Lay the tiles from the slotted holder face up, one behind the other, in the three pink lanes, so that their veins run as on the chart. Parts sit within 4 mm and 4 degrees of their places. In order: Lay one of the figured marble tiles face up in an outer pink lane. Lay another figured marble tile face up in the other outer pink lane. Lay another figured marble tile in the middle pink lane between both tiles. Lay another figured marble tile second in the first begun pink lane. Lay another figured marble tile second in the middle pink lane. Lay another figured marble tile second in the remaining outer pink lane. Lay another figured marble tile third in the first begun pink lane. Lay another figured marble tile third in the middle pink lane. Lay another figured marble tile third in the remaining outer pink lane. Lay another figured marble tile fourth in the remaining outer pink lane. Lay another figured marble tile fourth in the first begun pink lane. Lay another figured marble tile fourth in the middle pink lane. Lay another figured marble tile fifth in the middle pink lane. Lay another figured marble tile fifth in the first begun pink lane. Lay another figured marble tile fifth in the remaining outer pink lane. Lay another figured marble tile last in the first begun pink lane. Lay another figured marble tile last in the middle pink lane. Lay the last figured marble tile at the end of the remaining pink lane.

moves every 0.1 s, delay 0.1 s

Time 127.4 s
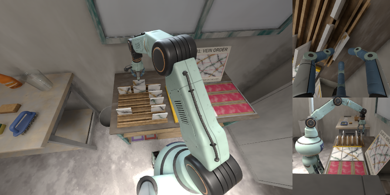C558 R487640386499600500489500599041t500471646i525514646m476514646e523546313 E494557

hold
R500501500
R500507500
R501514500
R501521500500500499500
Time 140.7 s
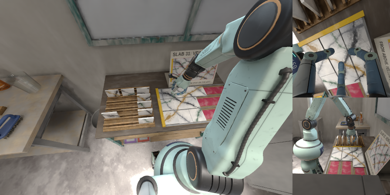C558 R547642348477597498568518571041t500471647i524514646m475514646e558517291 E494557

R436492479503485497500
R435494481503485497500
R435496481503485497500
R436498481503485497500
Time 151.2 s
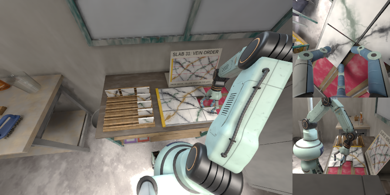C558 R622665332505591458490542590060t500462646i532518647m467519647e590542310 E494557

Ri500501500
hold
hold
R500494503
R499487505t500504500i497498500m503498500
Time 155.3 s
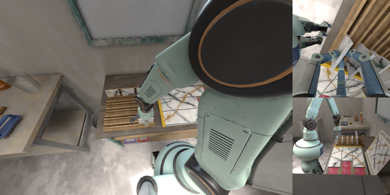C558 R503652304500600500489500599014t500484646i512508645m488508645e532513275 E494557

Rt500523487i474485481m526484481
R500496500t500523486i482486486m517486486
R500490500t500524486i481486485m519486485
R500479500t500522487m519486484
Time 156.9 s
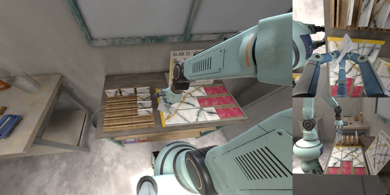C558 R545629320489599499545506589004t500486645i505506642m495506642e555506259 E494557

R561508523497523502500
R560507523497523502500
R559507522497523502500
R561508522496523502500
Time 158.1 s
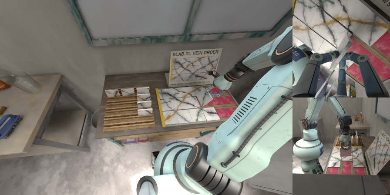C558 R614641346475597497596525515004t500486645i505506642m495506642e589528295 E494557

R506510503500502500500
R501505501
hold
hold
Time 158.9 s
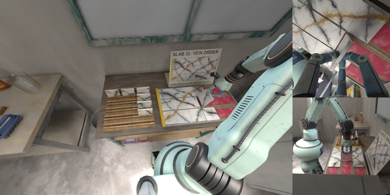C558 R617648348472596491596528507004t500486645i505506642m495506642e593533299 E494557

R499509503497500501500
R498505503
R499502503501500500500
R500502498505500501500
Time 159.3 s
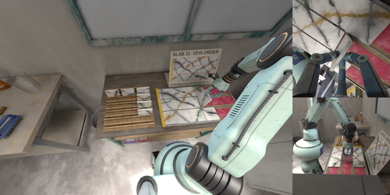C558 R617650350472596490596529507004t500486645i505506642m495506642e594536302 E494557

R500504494508500501500t500516491i485489489m514489489
R502504495505500504500t500506498i495496497m505496497
R505503498501500507500t500499500i501501500m499501500
R510504501499500511500t500497500i503502500m497502500
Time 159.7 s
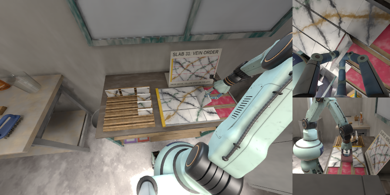C558 R618651348465593497593536509008t500484646i507507643m493507643e596536300 E494557

R512505502499500513500t500495499i504502500m496502500
R511505501t500482500i517508502m483508502
R509503500t500479500i523511503m477511503
R509504499t500484501i521509503m478509503
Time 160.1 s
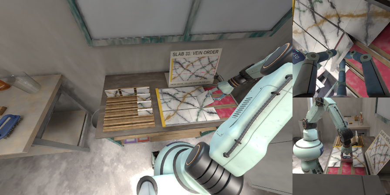C558 R622653349456590496589544509037t500469646i520514645m481514645e603543302 E494557

R511507500500499498500i515506502m483506502
R511513500i510503501m488504501
R510517500i507502500
R507519500500500499500
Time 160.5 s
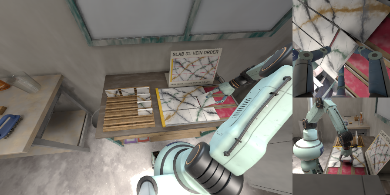C558 R627658348457590495590543510065t500462647i535521647m463521647e606547303 E494557

R505519500i502499500m500499500
R503516501i500499500
R503512501i499498500m503498500
R504508501i498498500m503497500
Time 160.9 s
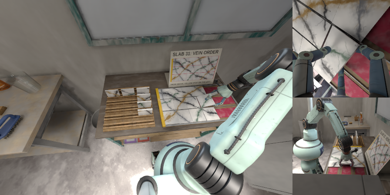C558 R629665349458591495590542510066t500462647i537521646m463521647e609552305 E494557

R506505501i497498500m504497500
R506502500i497498500
R506501500i497498500m503498500
R506500501m503498500
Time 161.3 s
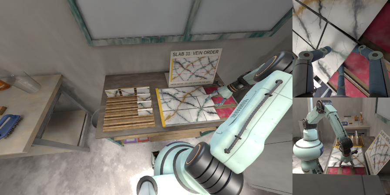C558 R631667349458591495590542510061t500462647i534519647m466519647e610554305 E494557

R506500501i498498500
R506500500
R506500500i499500500m500500499
R501500500i500501500m499501500
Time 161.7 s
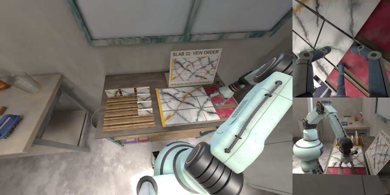C558 R634667349458591495590542510058t500462647i532518647m468518647e612556305 E494557

R496500500
R494500499
R495500499
R496500500
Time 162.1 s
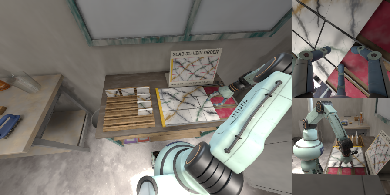C558 R632667349458591495590542510059t500462647i532519647m467519647e611554305 E494557

R496500500
hold
hold
hold
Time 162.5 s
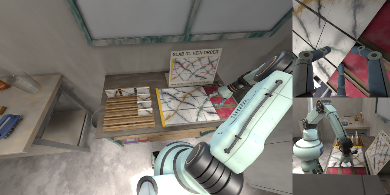C558 R631667349458591495590542510060t500462647i532519647m467519647e610554305 E494557

R502493500i501499500
R504487500500499500500t500501500i499499500m501498500
R503488501503497498500i500499500m500499500
R500492502506493496500m501500500
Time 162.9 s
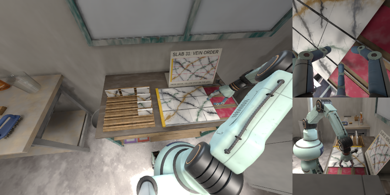C558 R632663349460592497591540514059t500463647i532518647m468518647e610551304 E494557

R497495506512486492500t500504500i495497499m506497499
R495498509517479489500i497499500m503499500
R494502509517478488500t500506499i492496498m507496498
R495507506514482489500t500501500i500501500m500499500
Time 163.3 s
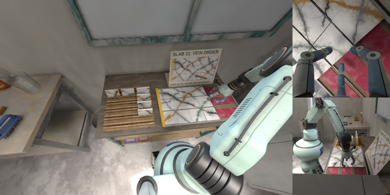C558 R631663353474596509586519547048t500468646i527516646m473516646e604543302 E494557

R497510503508489493500i501501500m499500500
R498511501503496497500
R496507500
R494502500
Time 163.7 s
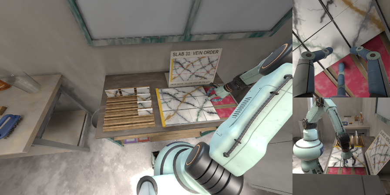C558 R629666354478597512583513554051t500467646i529517646m471516646e602543302 E494557

R493500500
R494500499
R496500499
R497500499
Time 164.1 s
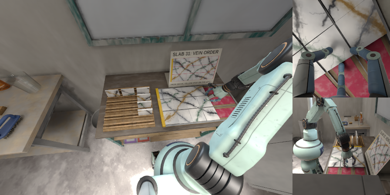C558 R627666353478597512584512553052t500467646i529517646m471518646e601542302 E494557

R498500500
hold
Rm501498500
Rm501497500
R499499500
R500493499
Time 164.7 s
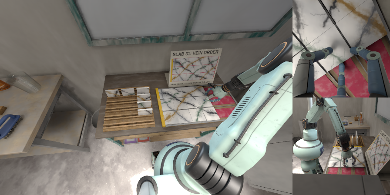C558 R626666353478597512584513553052t500467646i529517646m470518647e601541302 E494557

R501488498m500498500
R500488498t500504499i496497499m505497498
R495490500500499500500t500508498i491495498m509495497
R484489501500496499500t500503500i497498500m504498500
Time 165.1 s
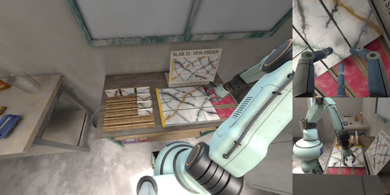C558 R625661353478597512583512555040t500472645i524514645m475514645e599538300 E494557

R471488502501494498500t500503499i496497499m505498499
R456487504501492497500t500509498i490494497m511494497
R445488504501489497500t500501500i498499500m502499500
R438489505501488497500t500505499i493496498m506496498
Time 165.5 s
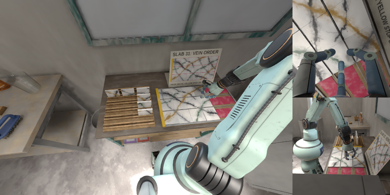C558 R608656354480597511576508564027t500477644i518510644m482510644e587530299 E494557

R436490506501488497500t500494502i506504503m493504503
R435490505500487496500
R436489504500487496500t500495502
R436489504501487497500i503502501
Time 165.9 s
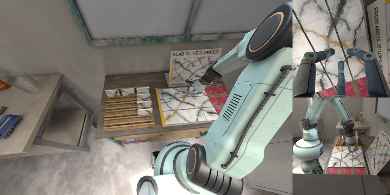C558 R580652356485598509563503578039t500472646i523514646m476514646e571523297 E494557

R436489504501487498500
R437490505500488498500
R435490505500487497500
R436490505500487497500
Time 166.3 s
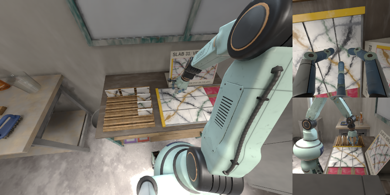C558 R548646358489599507544499590041t500471647i524514647m475514646e556520295 E494557

R436491505500487498500
R436492506499488498500
R436492506499488497500
R434492506500487498500
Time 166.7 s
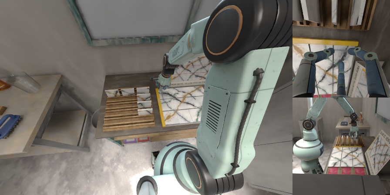C558 R523643360493600504529498596041t500471647i524514647m475514646e543521295 E494557

R433492505500487498500
R435493505499487498500
R434494506499487498500
R436497506499487498500
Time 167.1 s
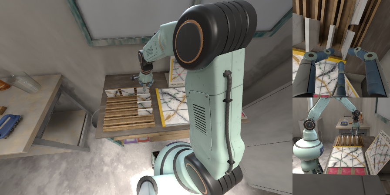C558 R494640362497600502509498600041t500471647i524514647m475514646e529527298 E494557

R438499505499487498500
R446501503499489498500
R455503502499491499500
R472504502500494500500
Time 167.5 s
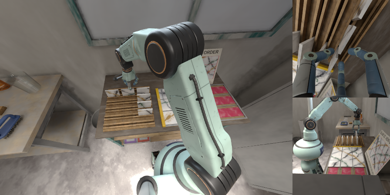C558 R470640363500600500492500600041t500471647i524514647m475514646e516537301 E494557

R486503501
R494501500500499501500
hold
R500500501500500500500
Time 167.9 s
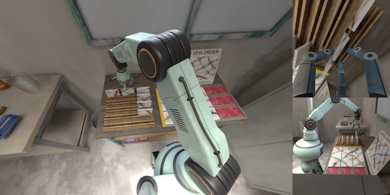C558 R466641363500600500489500599041t500471647i524514647m475514646e514539302 E494557

hold
hold
R501507500
R502514500
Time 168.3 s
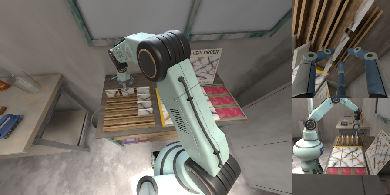C558 R466642363500600500489500599041t500471647i524514647m475514646e513539302 E494557

R502520500
R502523500t500506500i495497500m505497500
R501518500t500512500i490494500m510494500
R500510499t500512500i490494500m510494500
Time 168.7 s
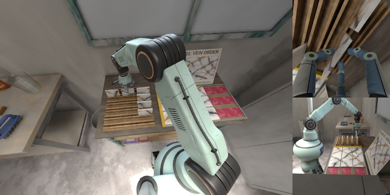C558 R467651363500600500490500599032t500477647i521512647m479512647e512542304 E494557

R500504500t500512500i489494500m511494500
R500501500t500503499i496497498m504498498
Rt500510494i487492492m513492492
Rt500518489i478487484m521487484
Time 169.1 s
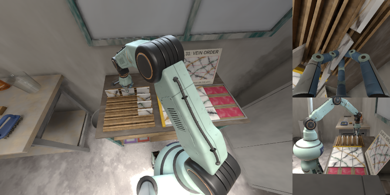C558 R467652363500600500490500599009t500485646i509507644m491507644e512543305 E494557

R500499500t500524486i476485482m524485482
R500495500t500524486i483486487m517486487
R501488500i485486487m516486487
R500476500i485485487m516485487
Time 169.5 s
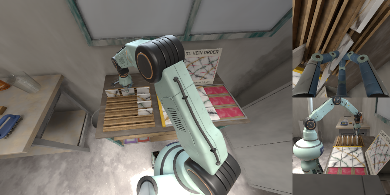C558 R467650363500600500489500599005t500486645i505506643m494506642e513542304 E494557

R500464500i485484487m515484487
R500451499
R501443499
R505440499500502500500t500522487i481486484m519486484
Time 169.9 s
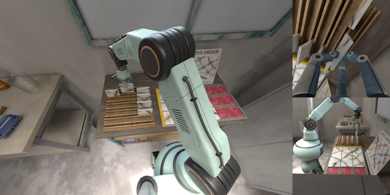C558 R467627363500600500490500599004t500486646i505506643m494506643e516534299 E494557

R511446499500505500500
R524459500501512500500
R538478499501519500500
R552494498502526501500
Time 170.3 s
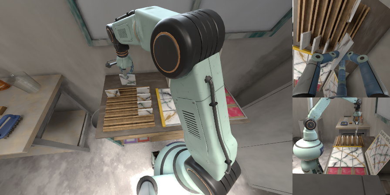C558 R477612363500600502507498600004t500486646i505506643m494506643e525525293 E494557

R561505497502531501500
R565509496502533501500
R566509495502533501500
R565510495502533501500
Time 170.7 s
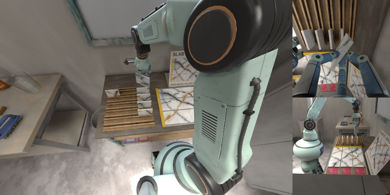C558 R505616362499600506553496585004t500486646i505506643m494506643e538517286 E494557

R566511495502534502500
R566510496503533502500
R567509496503533502500
R567509496502533503500
